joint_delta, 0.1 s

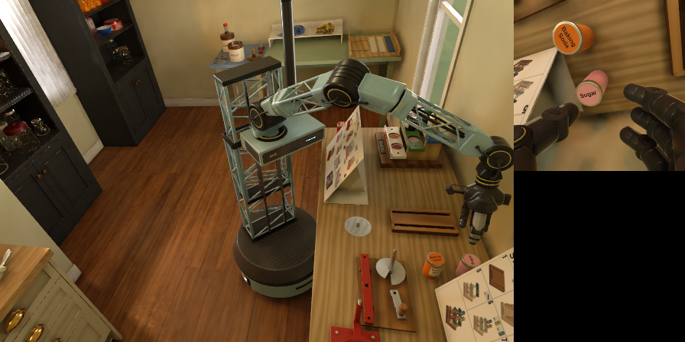R joints -7 54 29 67 -40 61 -79, 890 278 184, 18 -13 -98, -51 83 -20, 63, tips 0 -37 176, 30 37 178, 0 49 178, -30 38 178. Torso joints 579. Base. Camera 1201 -566 1084, -71 29 -64, 47 87 -12

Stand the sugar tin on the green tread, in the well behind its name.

R502533482460491488501501t500499500i500500500m500500500r500501500 B500500500
